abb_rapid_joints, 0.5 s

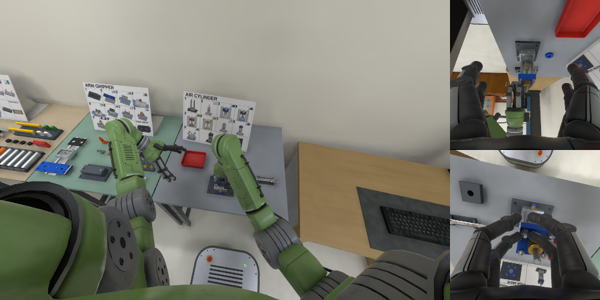R joints -37 -6 51 70 116 152 51, 419 55 162, 0 0 -100, -20 98 0, 8, tips 19 -12 146, 18 12 146, -18 14 148, -18 -13 147. L joints 34 -12 79 32 142 165 -96, 449 281 201, 0 -65 -76, 100 0 0, 126, tips 18 74 147, 18 -74 147, -18 -74 147, -18 74 147. Torso joints 813. Base. Camera 105 13 831, 58 8 -81, 14 -99 0
T_ROB_R: MoveAbsJ [-36.6,-5.9,50.6,70.2,116.2,152.5,51.0], vmax, fine, tool0;
T_ROB_R: g_MoveTo 8.2;
T_ROB_R: Set_thumb [18.5,-11.9,146.5];
T_ROB_R: Set_index [18.4,12.2,146.5];
T_ROB_R: Set_middle [-18.4,13.5,147.6];
T_ROB_R: Set_ring [-18.4,-13.3,147.5];
T_ROB_L: MoveAbsJ [33.5,-11.8,78.7,32.1,142.3,165.0,-96.4], vmax, fine, tool0;
T_ROB_L: g_MoveTo 126.1;
T_ROB_L: Set_thumb [18.4,74.0,146.6];
T_ROB_L: Set_index [18.4,-74.1,146.5];
T_ROB_L: Set_middle [-18.4,-74.1,146.5];
T_ROB_L: Set_ring [-18.4,74.1,146.5];
Set_torso [813.5];
Set_base [0.0,0.0,0.0];

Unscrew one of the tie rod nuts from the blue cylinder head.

T_ROB_R: MoveAbsJ [-34.7,-9.8,59.2,62.6,121.5,146.3,8.8], vmax, fine, tool0;
T_ROB_R: g_MoveTo 8.6;
T_ROB_R: Set_thumb [18.5,-12.2,146.5];
T_ROB_R: Set_index [18.4,13.0,146.2];
T_ROB_R: Set_middle [-18.4,11.5,146.2];
T_ROB_R: Set_ring [-18.4,-12.1,146.7];
Set_base [-0.1,-0.2,0.0];
